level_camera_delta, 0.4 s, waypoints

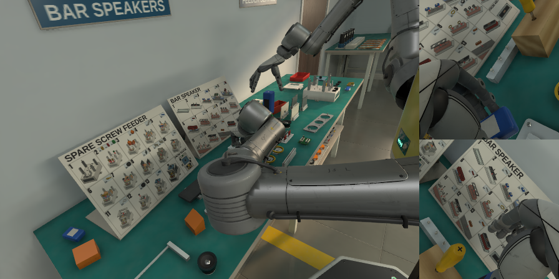R 221 311 962, 0 100 0, -95 0 30, 104, tips 9 -10 133, 25 112 135, 7 113 135, -11 113 131. L 81 473 717, -1 100 3, 32 3 -95, 30, tips 14 -22 134, 26 -69 135, 6 -69 136, -11 -47 60. Base. Camera 565, -5 49 87, 99 11 0

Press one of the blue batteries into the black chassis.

R500500500 L509500482499477500485t501476494i499512496m500512495r500500500
